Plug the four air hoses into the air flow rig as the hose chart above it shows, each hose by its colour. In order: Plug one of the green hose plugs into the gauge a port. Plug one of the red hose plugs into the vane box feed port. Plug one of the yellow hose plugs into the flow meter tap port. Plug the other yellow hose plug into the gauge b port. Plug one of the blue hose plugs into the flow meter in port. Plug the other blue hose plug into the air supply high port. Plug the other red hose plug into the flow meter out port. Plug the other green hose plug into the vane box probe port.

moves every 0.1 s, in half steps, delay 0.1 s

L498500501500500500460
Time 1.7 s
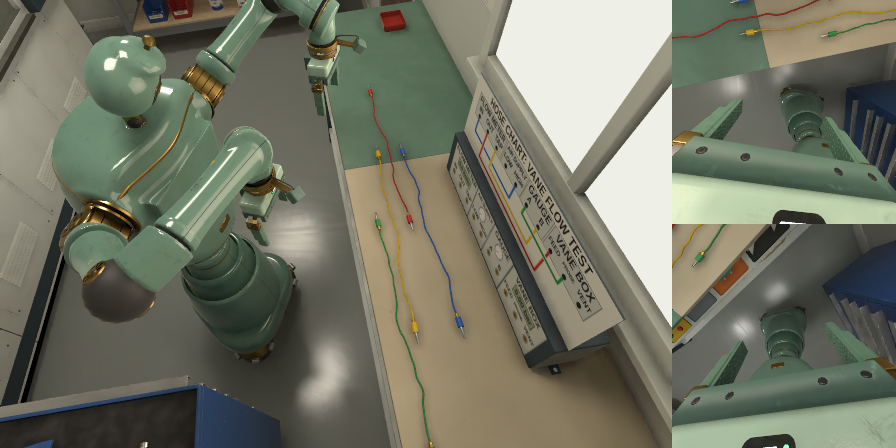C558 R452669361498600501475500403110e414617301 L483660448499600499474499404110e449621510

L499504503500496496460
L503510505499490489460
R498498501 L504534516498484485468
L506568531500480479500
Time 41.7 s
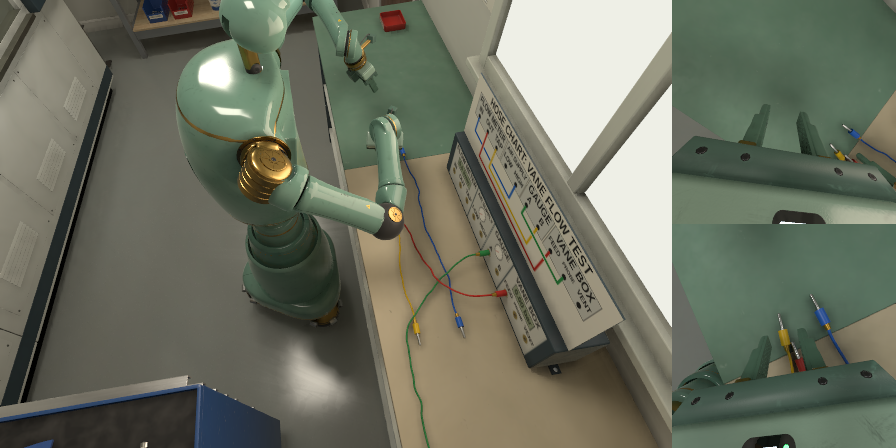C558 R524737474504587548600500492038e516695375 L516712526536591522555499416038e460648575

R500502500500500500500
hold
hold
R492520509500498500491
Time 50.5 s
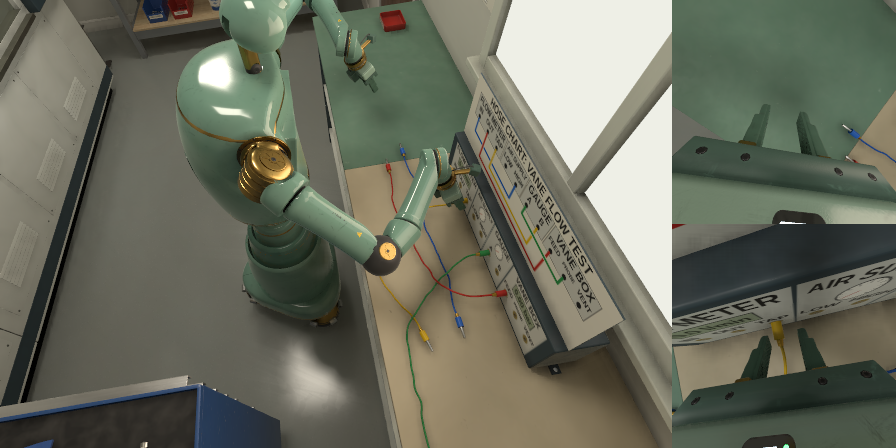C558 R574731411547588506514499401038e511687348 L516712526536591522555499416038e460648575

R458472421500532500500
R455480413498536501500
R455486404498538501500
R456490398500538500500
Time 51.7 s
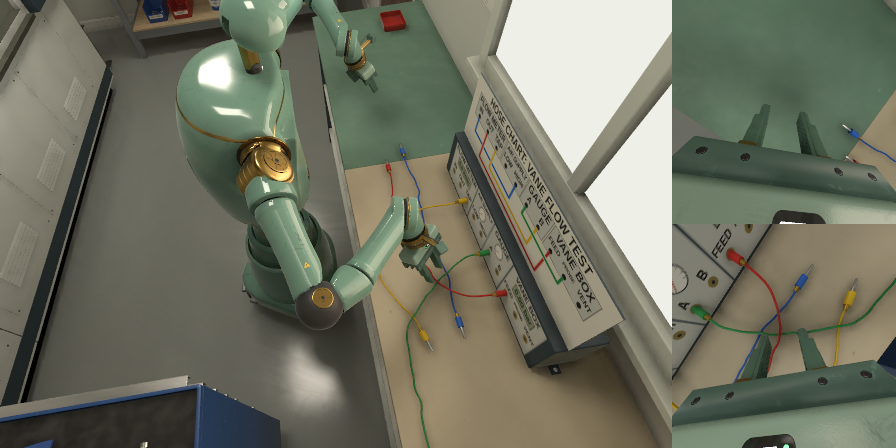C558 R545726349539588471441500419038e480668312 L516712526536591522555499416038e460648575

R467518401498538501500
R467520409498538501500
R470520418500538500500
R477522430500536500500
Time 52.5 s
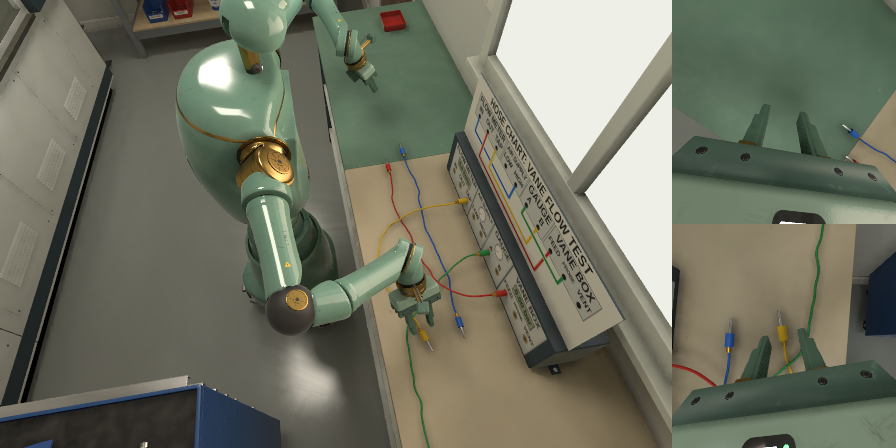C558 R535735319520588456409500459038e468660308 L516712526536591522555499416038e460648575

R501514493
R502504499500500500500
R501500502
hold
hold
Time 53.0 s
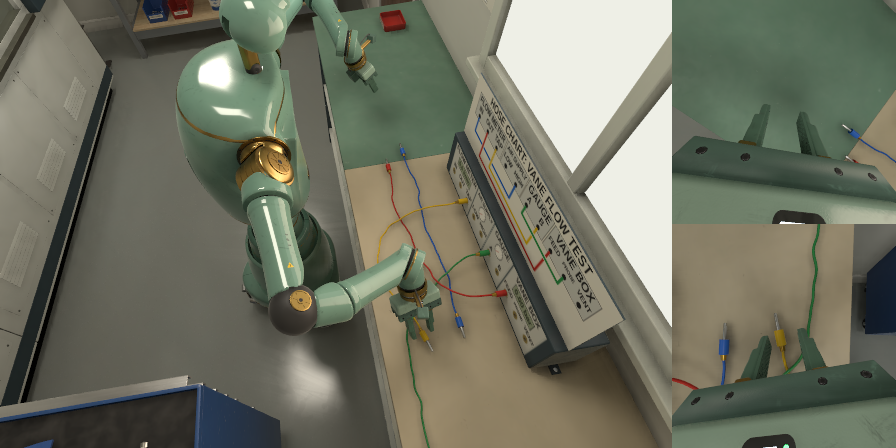C558 R535737318519588455408499460038e469661308 L516712526536591522555499416038e460648575

R502502499
R508520502
R514538504500498500500
R512540505
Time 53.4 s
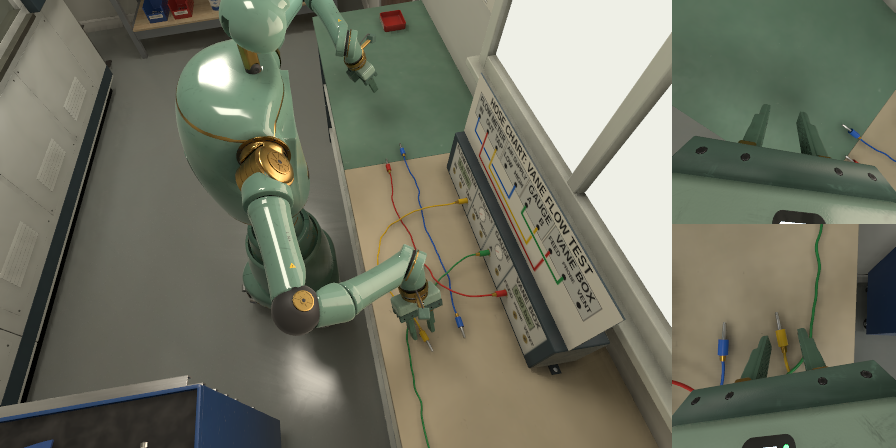C558 R537740318519588455408499460038e470662308 L516712526536591522555499416038e460648575

R505532502
R500516500
hold
hold
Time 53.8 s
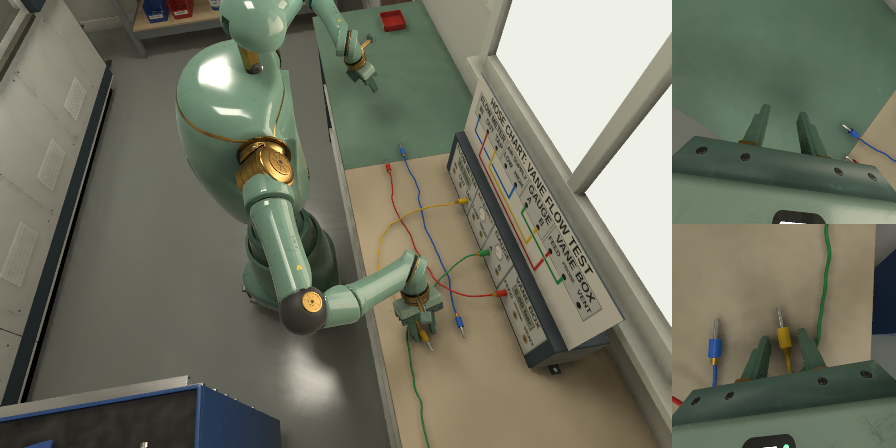C558 R538746318519588456409499459038e472666309 L516712526536591522555499416038e460648575

R500500500500500500462
hold
hold
hold
hold
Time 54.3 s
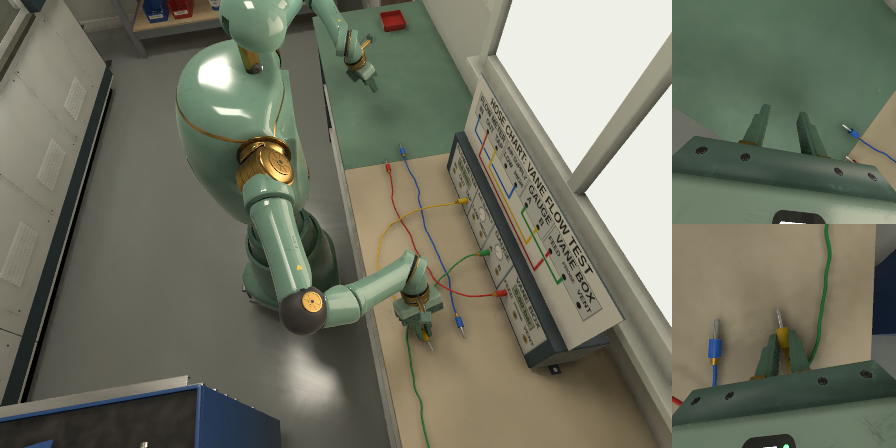C558 R538746318519588456409499459014e472666310 L516712526536591522555499416038e460648575

hold
R501490502500496500500
R505472504500492500500
R509462508500484500500
R513464515500472500500
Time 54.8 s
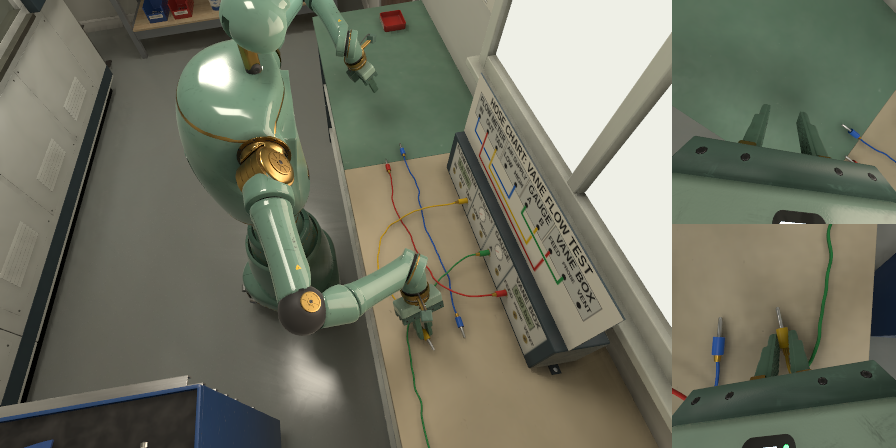C558 R538743319520588456410499456014e472665309 L516712526536591522555499416038e460648575

R520468523500464500500
R525470527500462500500
R528474533500460500500
R530478536502460499500
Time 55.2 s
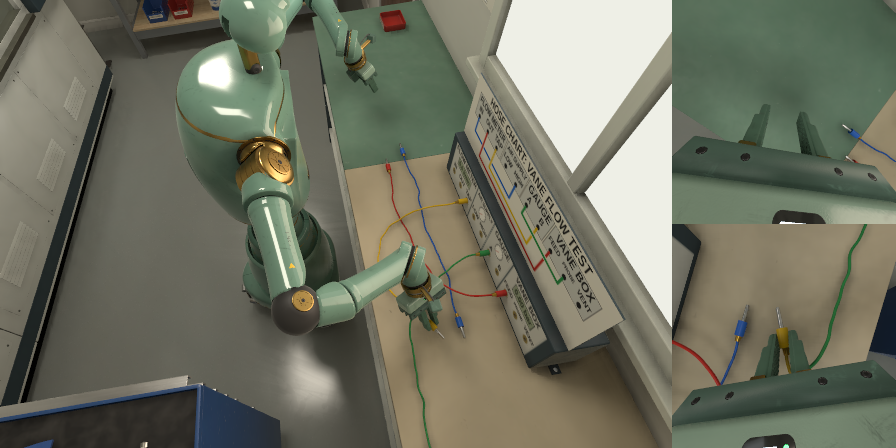C558 R543736324531588463425499433014e470662308 L516712526536591522555499416038e460648575

R533482539502462499500
R535484542500462500500
R536486544499460498500
R539488545501460497500
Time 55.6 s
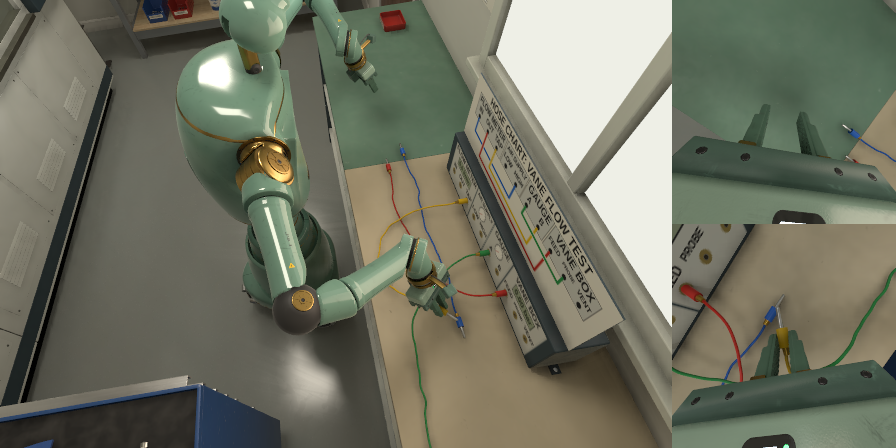C558 R550732331540588473445499417014e471662309 L516712526536591522555499416038e460648575

R539490545502462499500
R539496545500462500500
R538500543500462500500e524510510
R538500543500460500500
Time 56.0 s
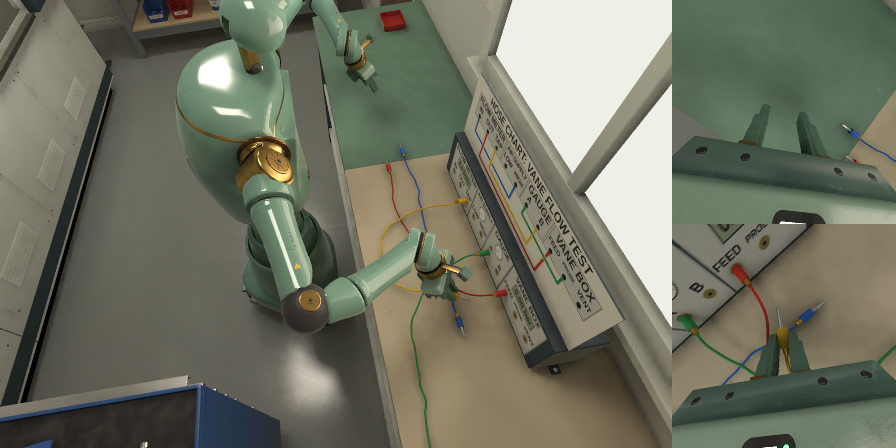C558 R560731341547588487475499403014e476666311 L516712526536591522555499416038e460648575

R537500541500460500500
R537506537500462500500
R534508531500464500500
R531508526502470499500
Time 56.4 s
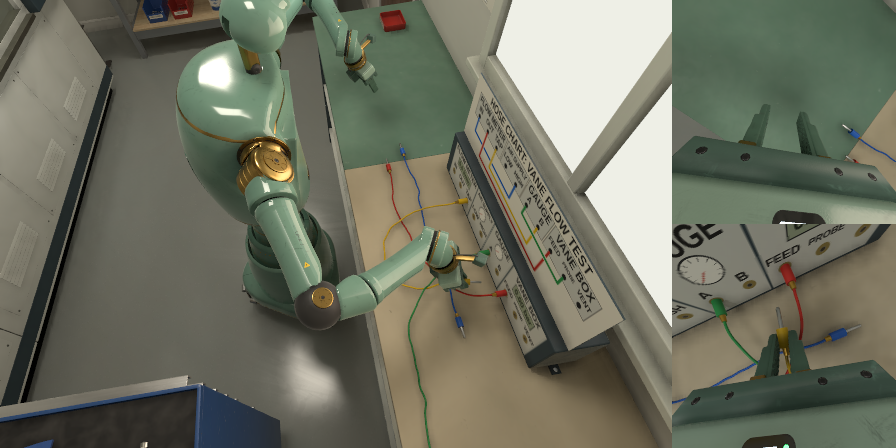C558 R567732349548588499500499400014e480668313 L516712526536591522555499416038e460648575

R527510519502480499500
R527512515499490498500
R521512509
R511506503
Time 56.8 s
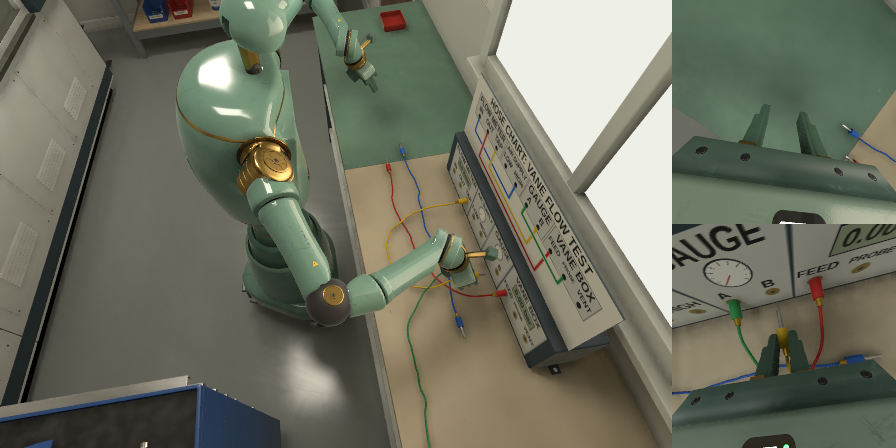C558 R574735353548587507516499401014e486673316 L516712526536591522555499416038e460648575

R503502501
hold
hold
hold
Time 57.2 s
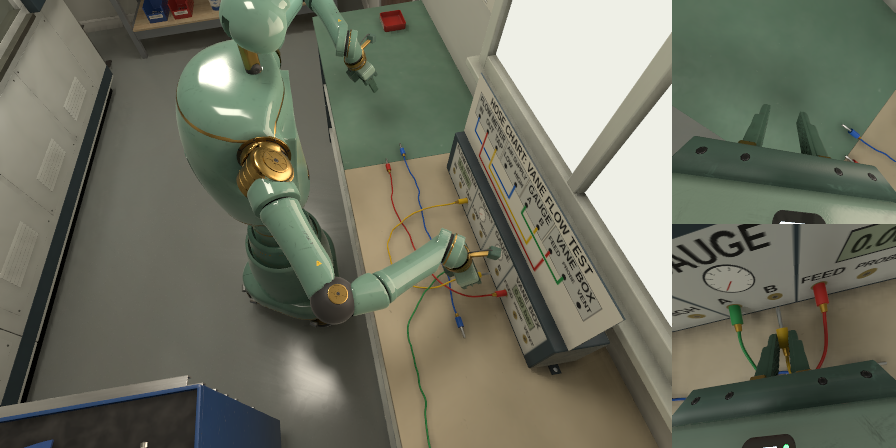C558 R575735354548587507516499401014e486673317 L516712526536591522555499416038e460648575

R508500502
R521500504
R526500506
R525500504
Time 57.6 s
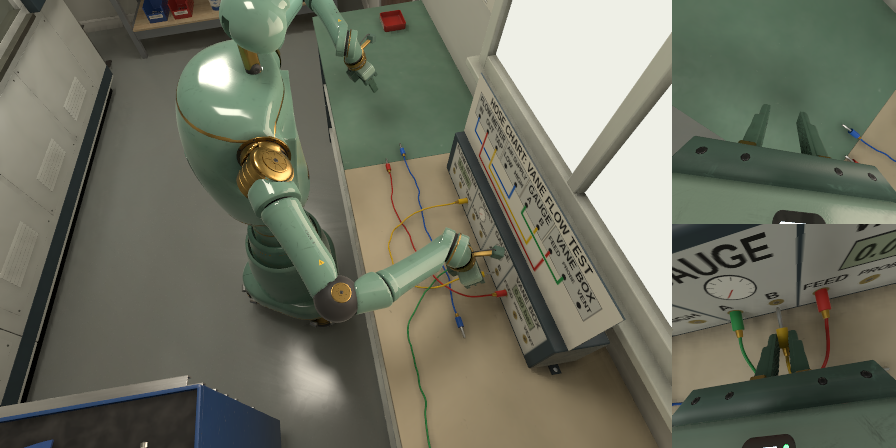C558 R578736354548587507516499401014e488674318 L516712526536591522555499416038e460648575

R525498504
R530498504
R532498505
R535500505
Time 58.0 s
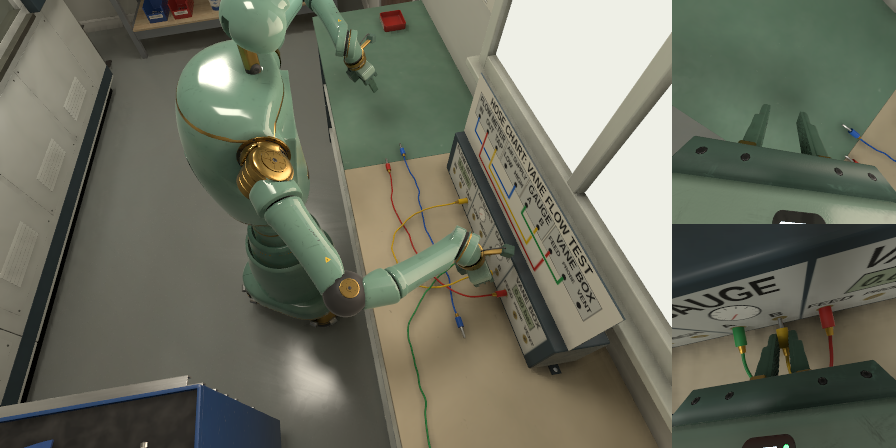C558 R584735355547588507516499401014e493676322 L515712526536591522555499416038e460648575

R532500505
R525500504
R514500501
R512500500
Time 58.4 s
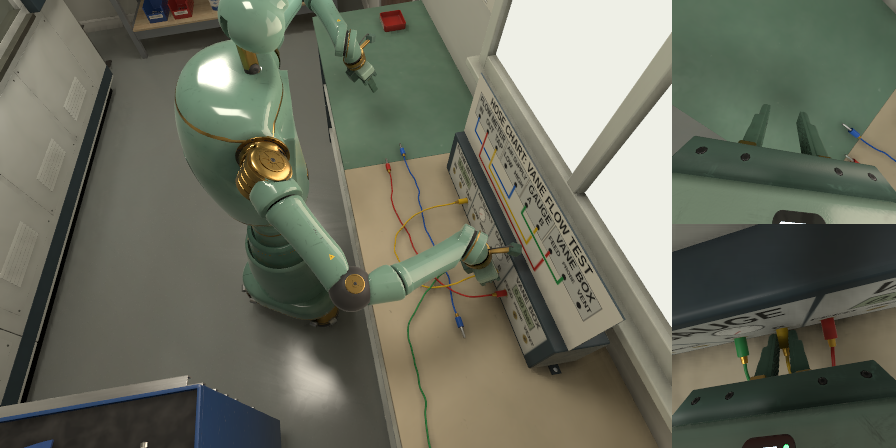C558 R587735355547588507516499401014e495677324 L515712526536591522555499416038e460648575

R502500499
R495500498
hold
hold
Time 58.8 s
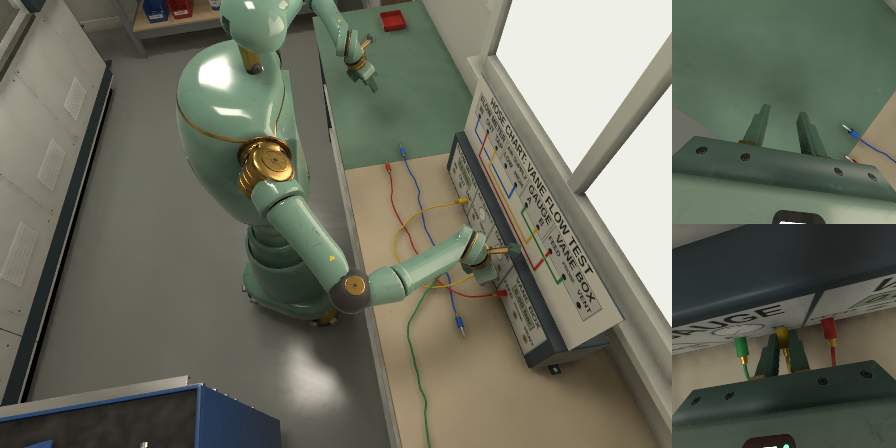C558 R587736355548587507516499401014e494677323 L516712526535591522555499417038e460648575

hold
R496498500
hold
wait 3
R497498499
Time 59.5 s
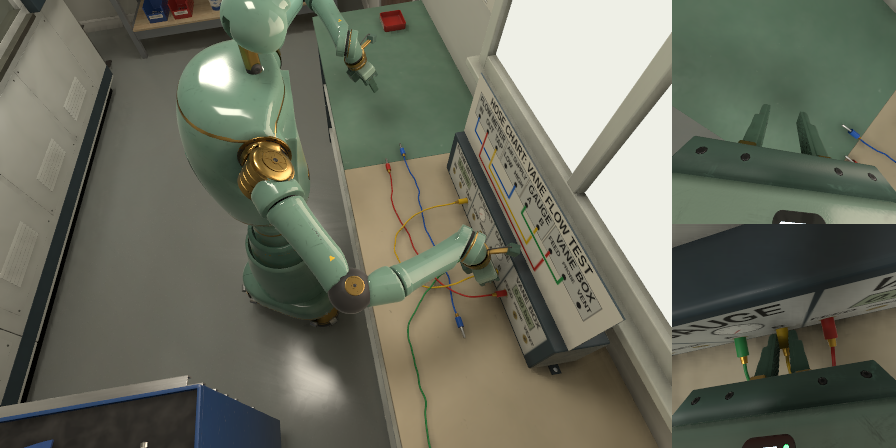C558 R587736355548587507516499401014e494677323 L516712526535591522555499417038e460648575

hold
R497498499
hold
R500498500
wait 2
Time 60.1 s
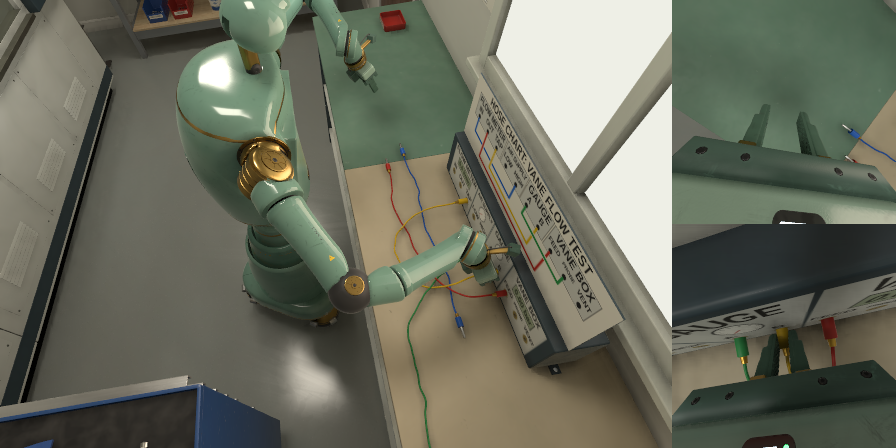C558 R587736355548587507516499401014e494677323 L516712526536591522555499416038e460648575

hold
R499498498500500500524
hold
hold
R498500501
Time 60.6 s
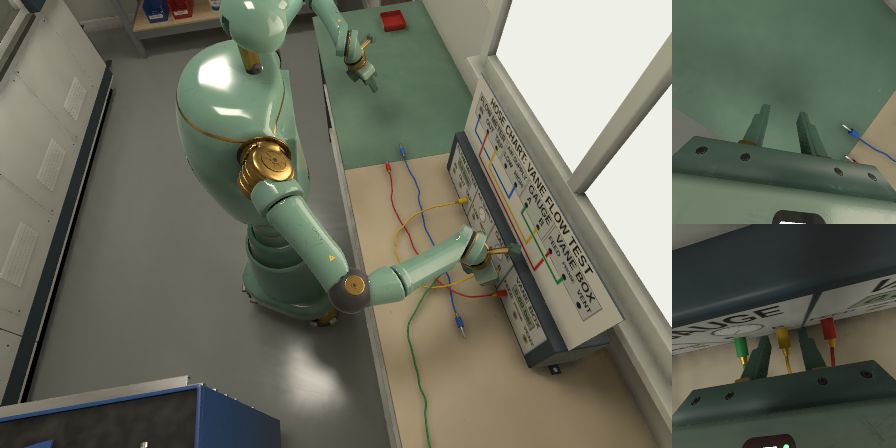C558 R587735355548588507516499401038e494677323 L516712526536591522555499416038e460648575

R494498501
R475484505
R453472510
R436466529500494500500
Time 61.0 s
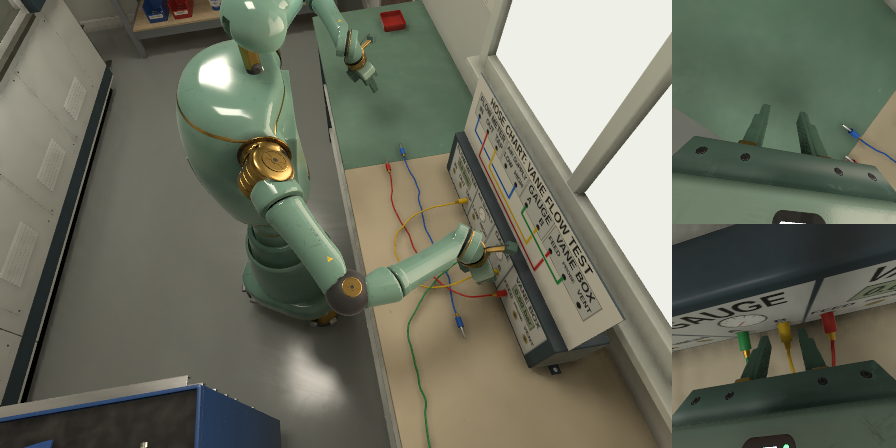C558 R583733356548587507516499401038e493676322 L516712526535591522555499416038e460648575

R432466550500488500500
R435472564501476502500
R438480574501468502500
R439484583501464502500
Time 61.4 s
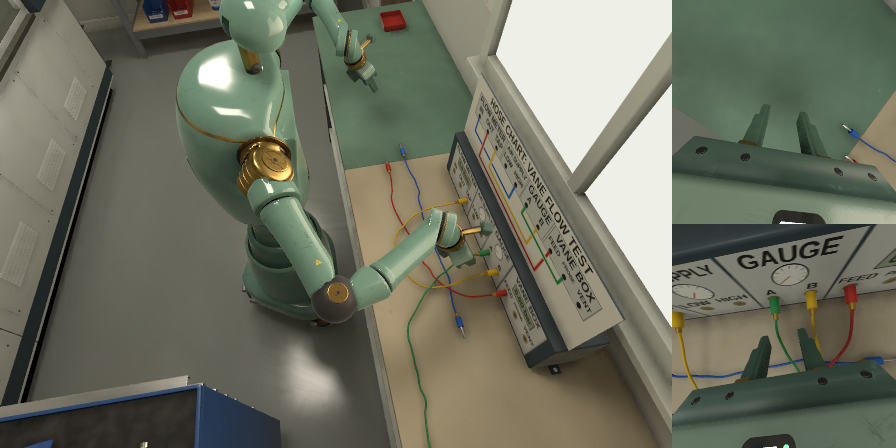C558 R570727367547587513528499404038e487672317 L516712526536591522555499417038e460648575

R440486589500462500500
R442490597500462500500
R446494599501464502500
R450496602501466502500
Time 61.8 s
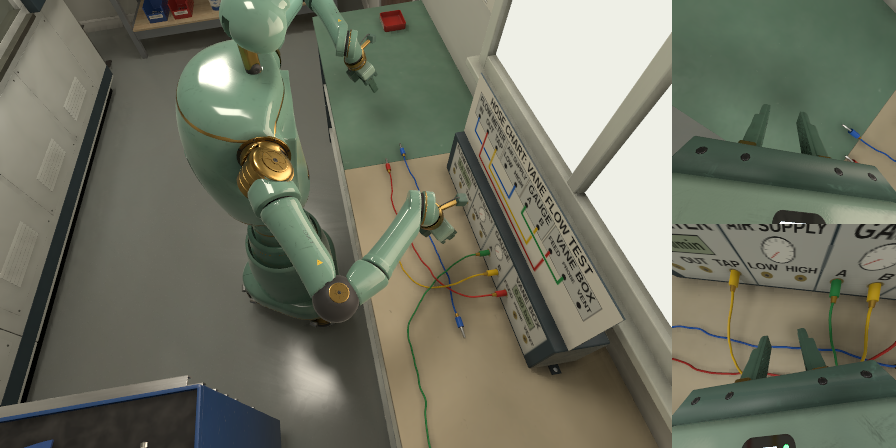C558 R556725389541587526555499417038e489673318 L516712526536591522555499417038e460648575

R451496601501466502500
R454496602500466500500
R456498601500468500500
R457502602500468500500e547522551
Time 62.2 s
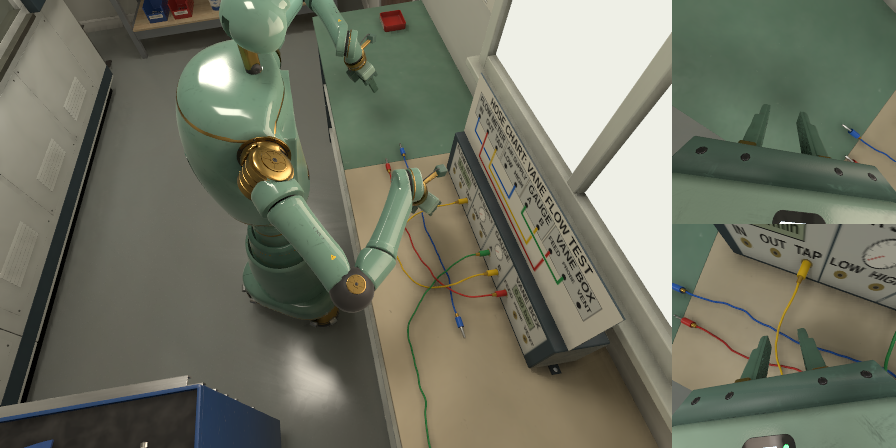C558 R548724408535588534572499430038e495678324 L516712526536591522555499416038e460648575

R459504603500468500500
R461504602500468500500
R464506603501468502500
R469508605501466502500
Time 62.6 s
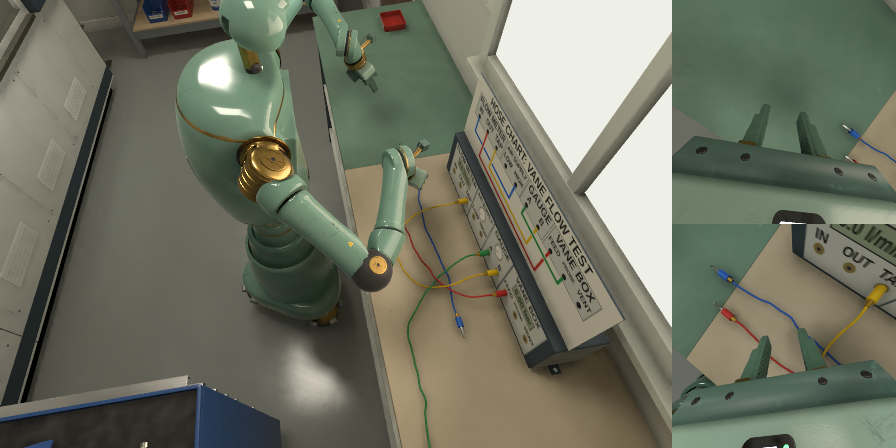C558 R540725430525588541586498449038e505683337 L516712526536591522555499417038e460648575

R471510604502464499500
R476512601502464499500
R481514596500464500500
R488514589500464500500
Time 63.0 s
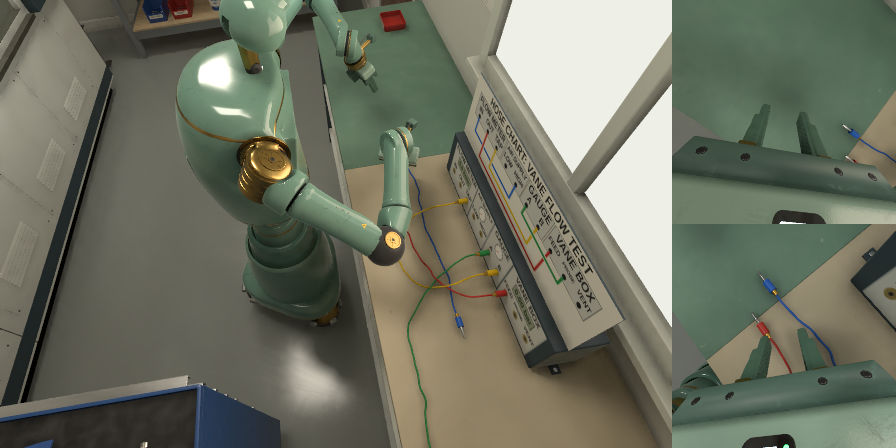C558 R535728453514588546596499474038e514688354 L516712526536591522555499417038e460647575

R496516583502464499500
R505518573503464501500
R510520563500466500500
R519520549502472499500
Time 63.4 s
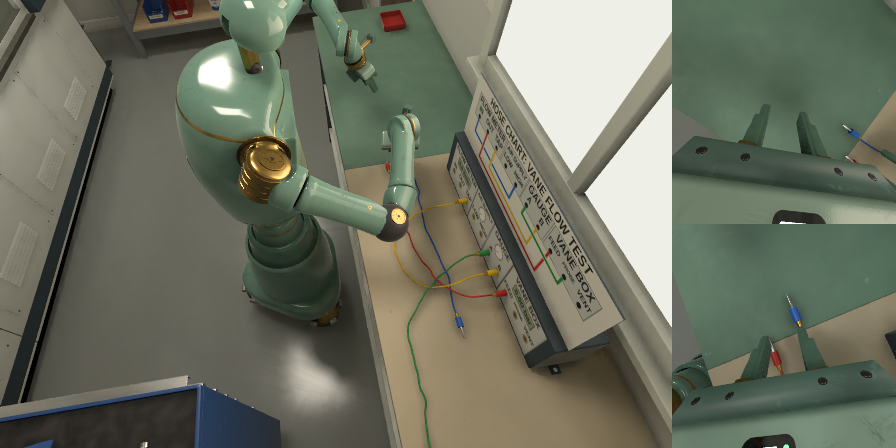C558 R535732470500588548600500501038e518690371 L516712526536591522555499417038e460647575

R524520535502478499500
R528518521
R526512510
R516508505
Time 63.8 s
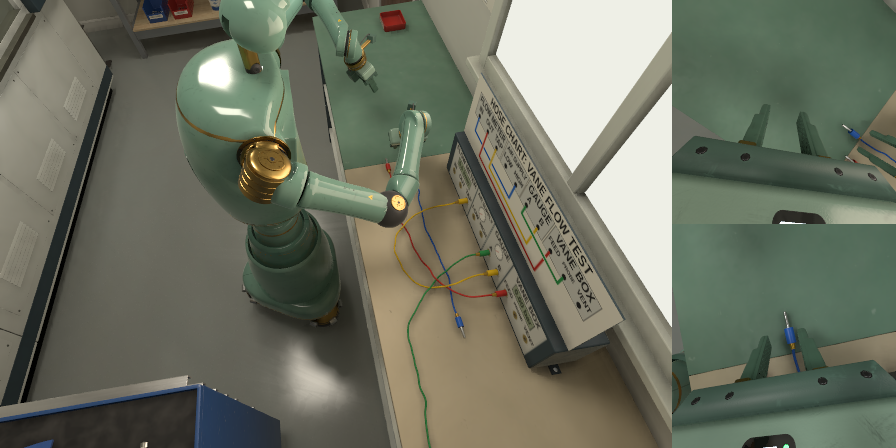C558 R540736477494588548599499514038e519691382 L516712526536591522555499416038e460647575

R507504501
R502500499
R502498499500500500500
hold
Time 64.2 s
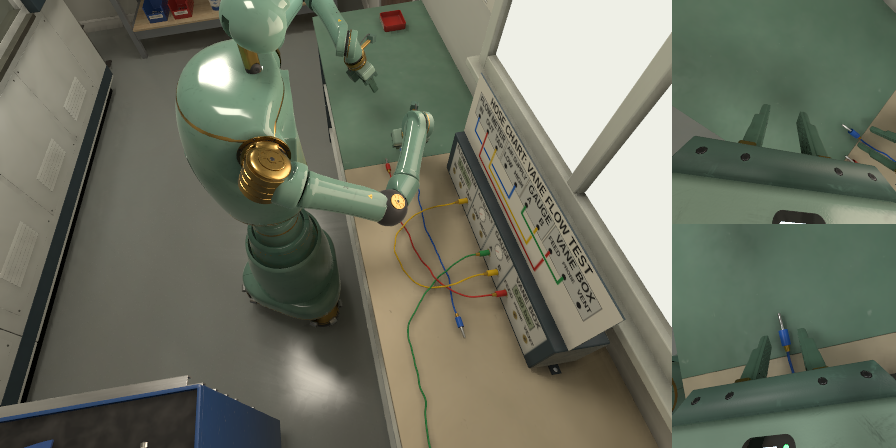C558 R542737478494588548599499514038e518691383 L516712526536591522555499416038e460648575

hold
R497522499500498500500
R495544498500494500500
R495544498
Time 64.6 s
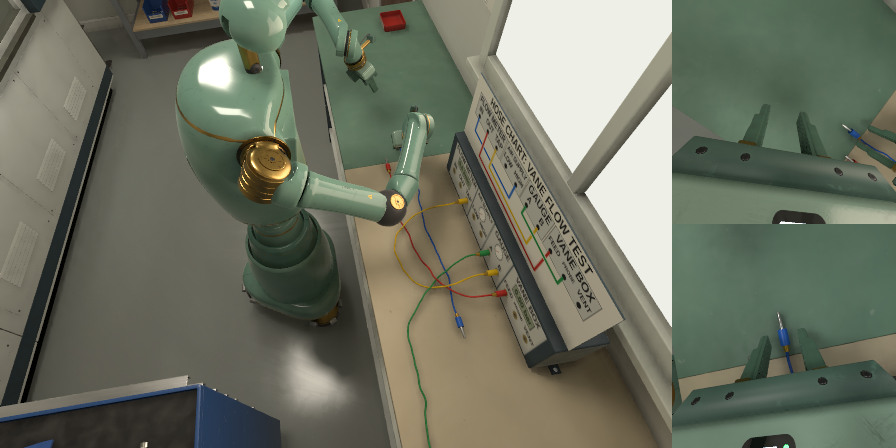C558 R541740478493588548599499515038e518692383 L516712526536591522555499416038e460648575

R497532499
hold
R500504500
hold
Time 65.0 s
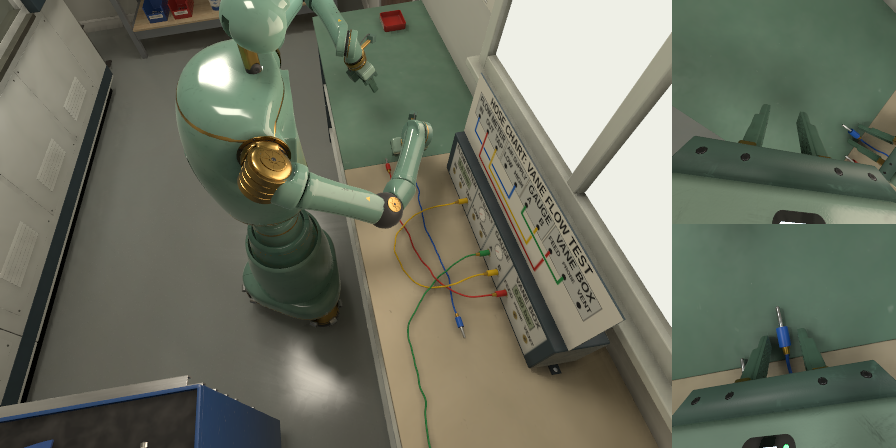C558 R541746478493588548599499516038e516696384 L516712526536591522555499416038e460648575

hold
R499498498500500500462
hold
hold
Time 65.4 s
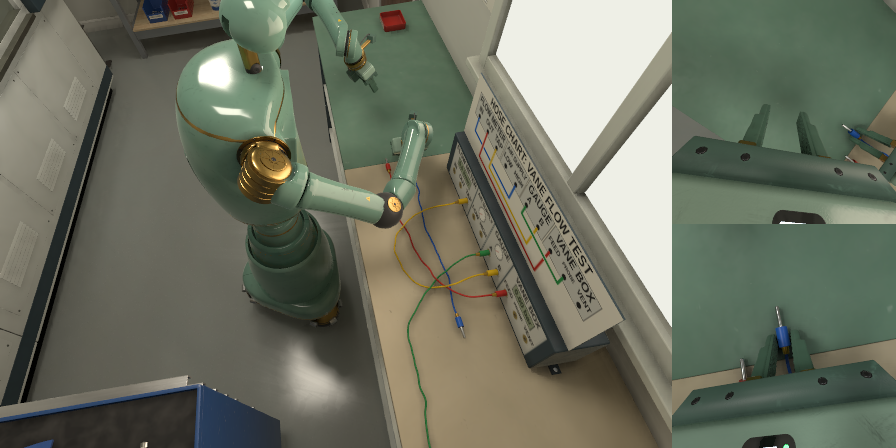C558 R541746478493588548599499516015e516696384 L516712526536591522555499416038e460648575

hold
R500498500
R501484497500504500500
R502468495500512500500
R504464491500524500500
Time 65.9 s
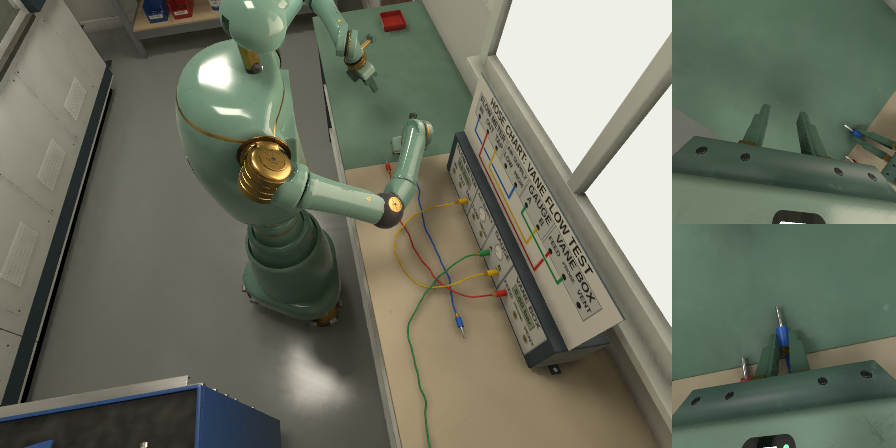C558 R541744477494588548599499514014e516695384 L516712526536591522555499416038e460648575

R507470487500532500500
R509474483500536500500
R512474480500538500500
R512478477500538500500
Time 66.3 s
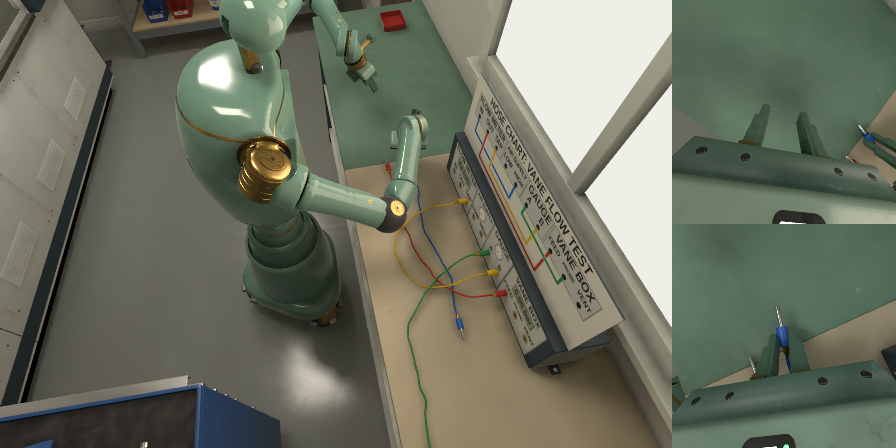C558 R543737473507588548599499486014e518692377 L516712526536591522555499416038e460648575

R513480474500538500500
R513482470500538500500
R515484469500538500500
R516488468500538500500
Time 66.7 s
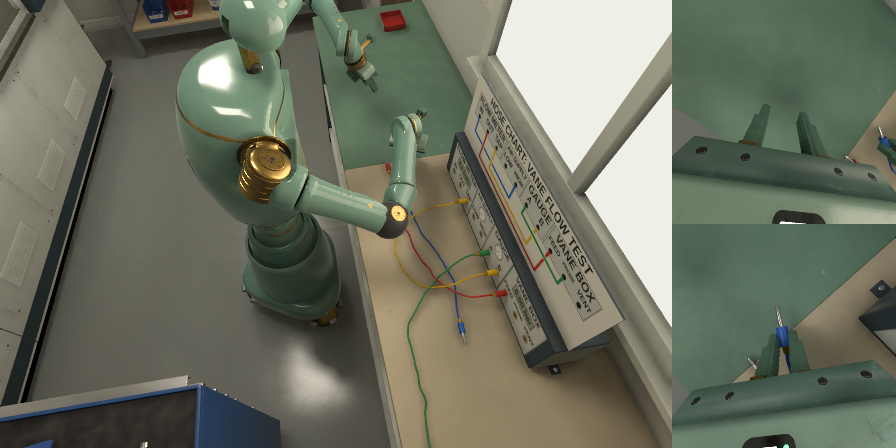C558 R546733467520588544591499459014e518691373 L516712526536591522555499416038e460648575

R517490465500538500500
R517490465500538500500
R519492464500538500500
R519496464500538500500
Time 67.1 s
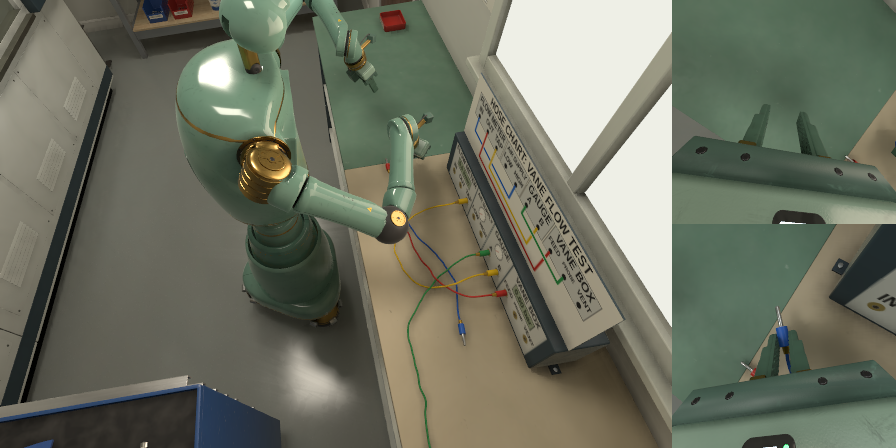C558 R549731460531587538578500437014e518690370 L516712526536591522555499416038e460648575

R517496465500538500500
R517498465498538501500
R520500466497538499500
R520502466499538498500
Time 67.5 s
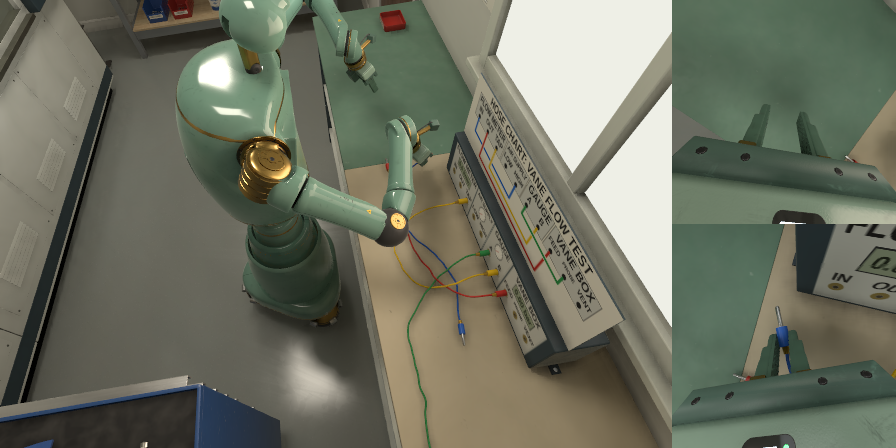C558 R553731453539588527557500418014e517690367 L516712526536591522555499416038e460648575

R519504469500538500500
R518506471500538500500
R519506476500538500500
R518508479500534500500
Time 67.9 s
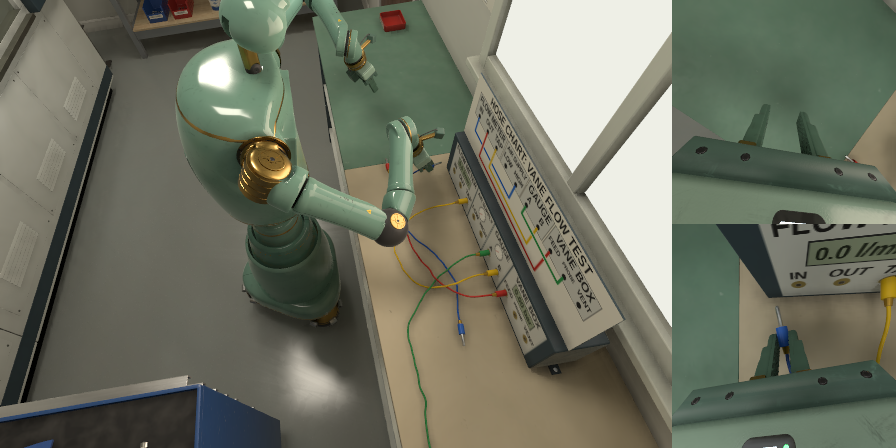C558 R557732446546588515532500405014e517690368 L516712526536591522555499416038e460648575

R516508484500528500500
R519510489499516498500
R521512493
R515510494
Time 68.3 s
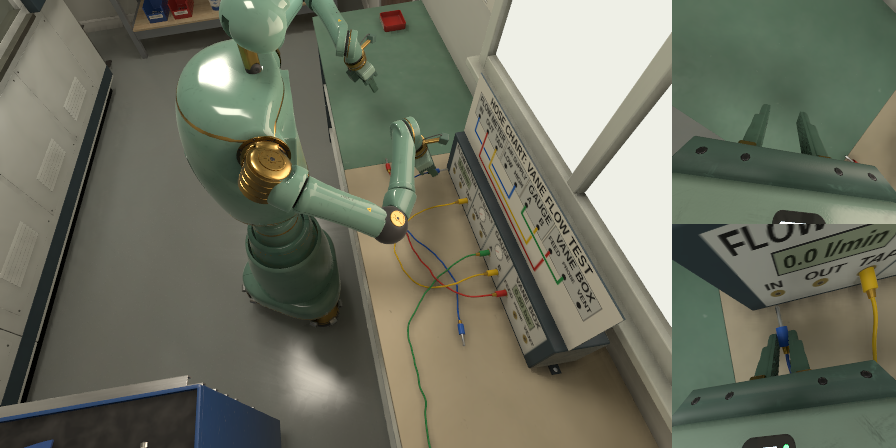C558 R561734443548587507516499401014e517691370 L516712526536591522555499416038e460648575

R506506499
hold
hold
hold
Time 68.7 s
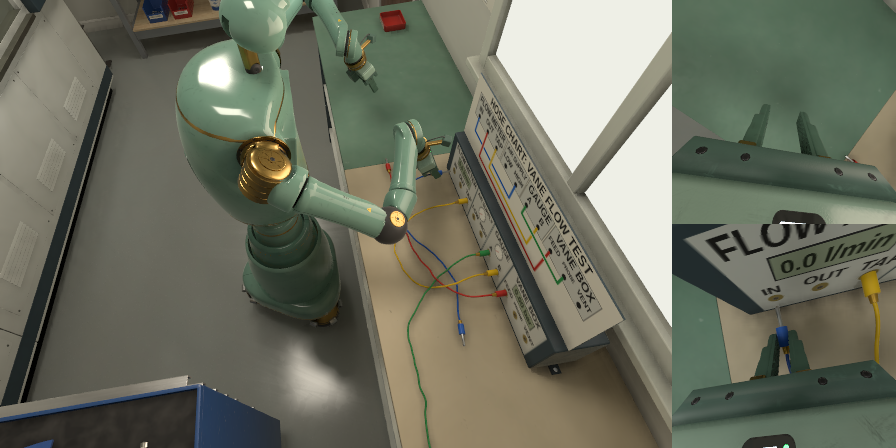C558 R563735443548587507516499401014e517691370 L516712526536591522555499416038e460648575

R509500500
R517500502
R520500503
R523500503
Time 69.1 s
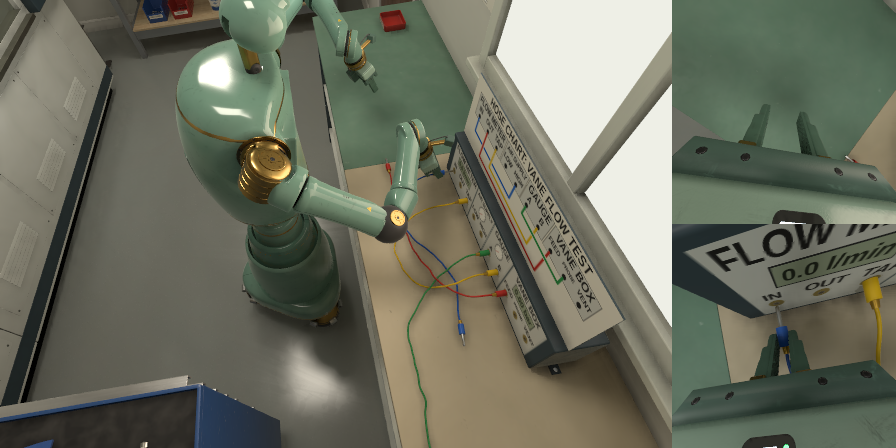C558 R565736443548587507516499401014e517691371 L516712526536591522555499416038e460648575

R527498503
R539500503
R537500504
R534500504
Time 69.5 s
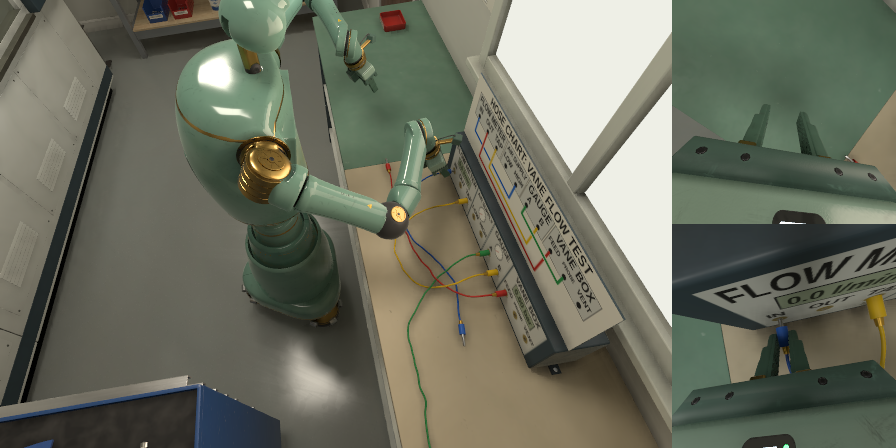C558 R570736444548588507516499401014e518690373 L516712526536591522555499416038e460648575

R534500504
R527500503
R522500502
R516500500
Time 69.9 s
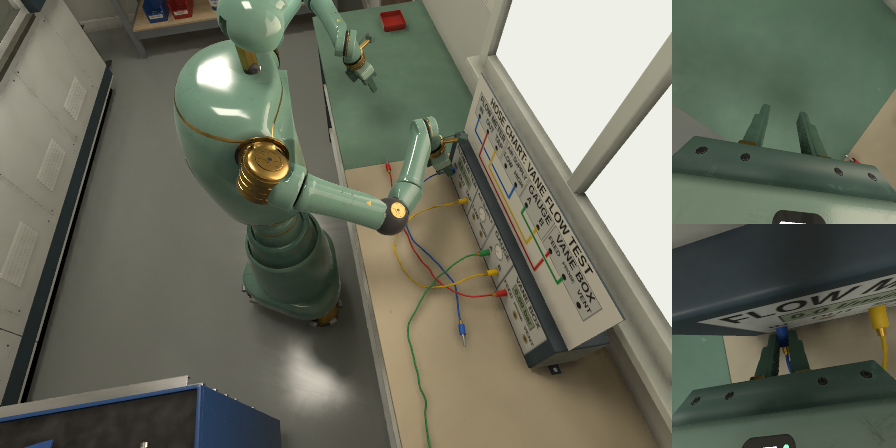C558 R573735444546588507516499401014e519689375 L515712525536591522555499416038e460648575

R509500500
R501500497
hold
R500500500
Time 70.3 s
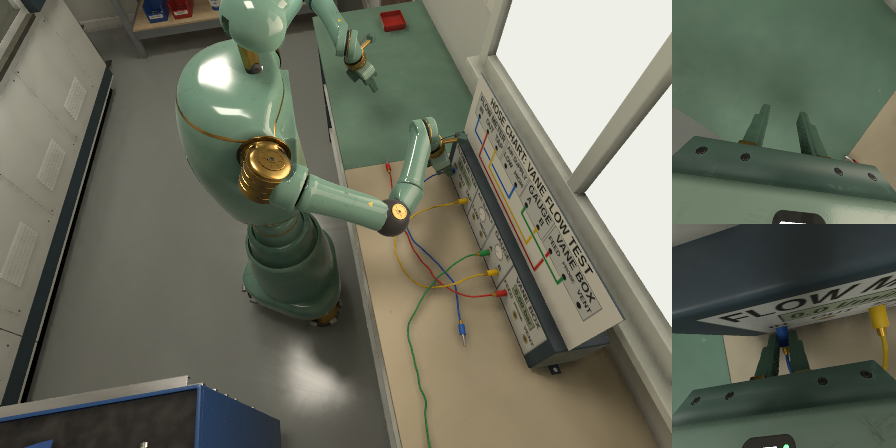C558 R573735444547588507516499401014e519690374 L516712526536591522555499417038e460648575

hold
hold
R499500498
R497500499
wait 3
R496500497500500500524
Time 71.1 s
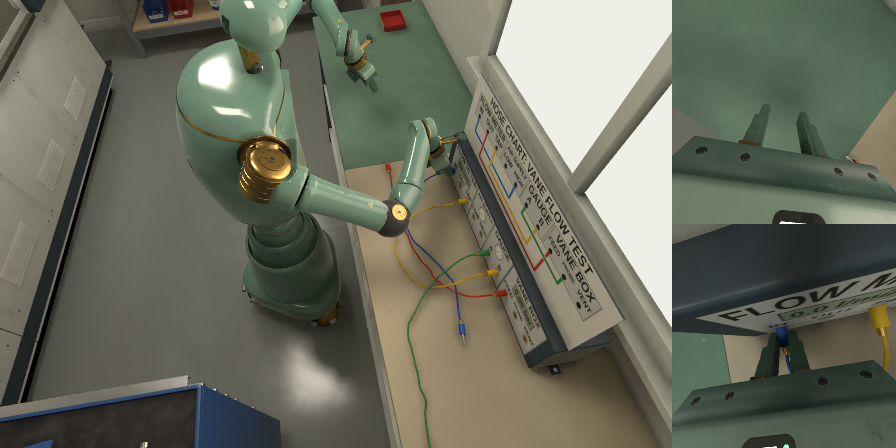C558 R573736444548587507516499401014e519690374 L516712526536591522555499416038e460648575

hold
hold
R498498501
R489492497
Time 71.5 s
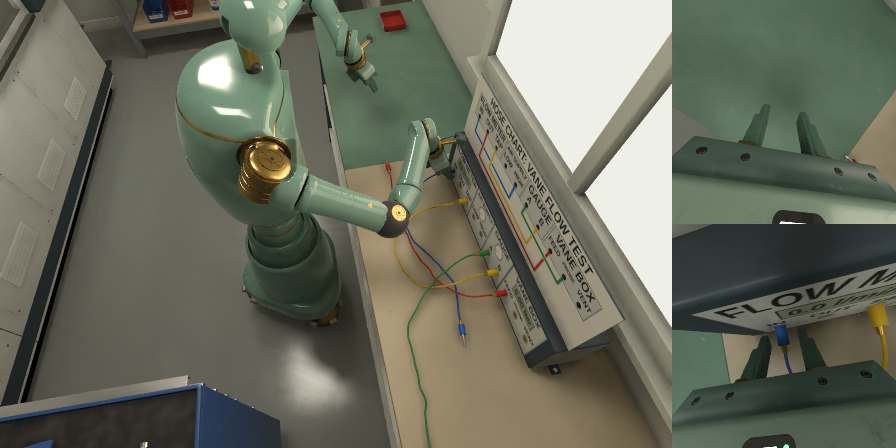C558 R572736444548587507516499401038e518690374 L516712526536591522555499416038e460648575

R473478488
R457468469500504500500
R451466445500508500500
R454470430500518500500
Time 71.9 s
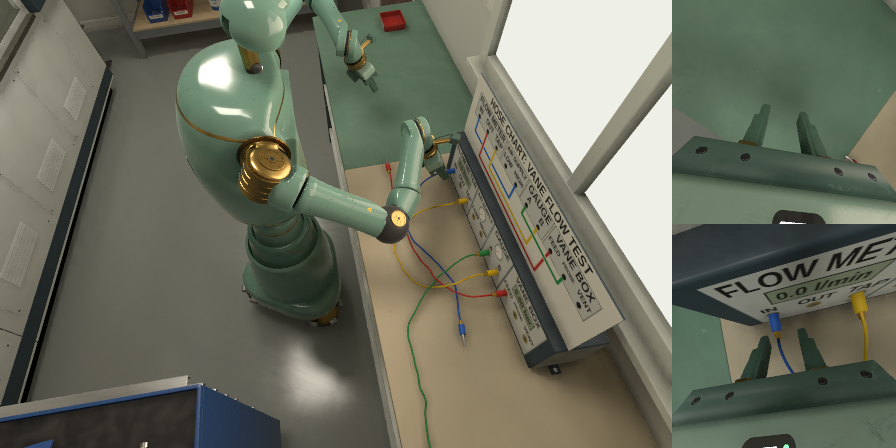C558 R566731439548587507515499401038e518689369 L516712526536591522555499416038e460648575

R461476428499528503500e494484448
R467482425499536503500e495480455
R473486419498538501500
R473488412498538501500
